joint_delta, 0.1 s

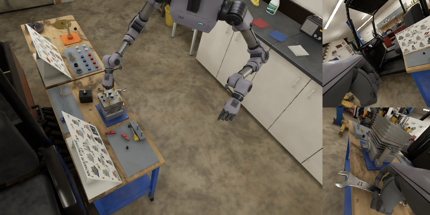R joints -14 29 81 57 -39 -34, 341 -421 5, -6 11 -99, 97 25 -3, 5, tips 15 31 109, 22 57 110, 5 45 63, -12 42 57, -28 40 51. L joints -24 41 123 23 -36 23, 435 359 270, 32 -14 -94, -94 9 -34, 0, tips 21 -44 80, 20 -47 125, 5 -44 74, -11 -40 66, -27 -37 60. Torso joints 671. Base. Camera 1263 269 1256, -59 -19 -78, -41 91 9

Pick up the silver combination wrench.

R499473509398528628495t501508497i499494497m500500500r500500500l500500501 L500500500500500499500t500499500i500500500m500500500r500500500l500500500 B500500500
